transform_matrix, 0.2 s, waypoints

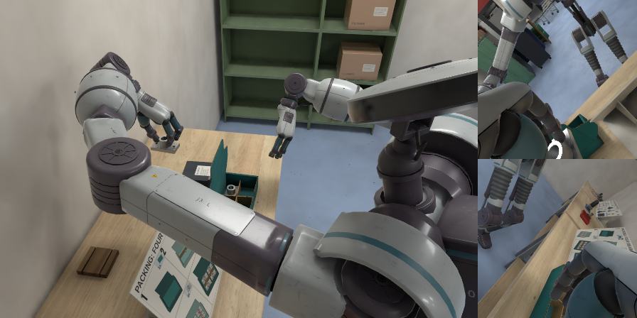R 597 -407 182, 27 16 -95, -49 87 1, 29, tips 21 33 153, 30 82 155, 5 83 155. L 785 -28 367, 7 -18 -98, 93 38 0, 24, tips 21 -35 153, 31 -79 154, 6 -81 154. Base. Camera 12 568 1018, 49 -62 -61, -79 -61 -1
right matrix: -0.831 -0.486 0.271 0.597 -0.457 0.874 0.164 -0.407 -0.317 0.012 -0.948 0.182; gripper: 0.029; thumb: 0.021 0.033 0.153; index: 0.030 0.082 0.155; middle: 0.005 0.083 0.155
left matrix: -0.369 0.927 0.070 0.785 0.909 0.375 -0.182 -0.028 -0.195 -0.004 -0.981 0.367; gripper: 0.024; thumb: 0.021 -0.035 0.153; index: 0.031 -0.079 0.154; middle: 0.006 -0.081 0.154
base: 0.000 0.000 0.000

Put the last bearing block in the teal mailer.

right matrix: -0.831 -0.484 0.272 0.597 -0.456 0.875 0.164 -0.408 -0.318 0.012 -0.948 0.181
left matrix: -0.368 0.927 0.069 0.786 0.909 0.375 -0.181 -0.030 -0.194 -0.004 -0.981 0.367; gripper: 0.009; thumb: 0.023 -0.052 0.148; index: 0.030 -0.070 0.151; middle: 0.006 -0.074 0.152
base: 0.001 -0.011 0.013
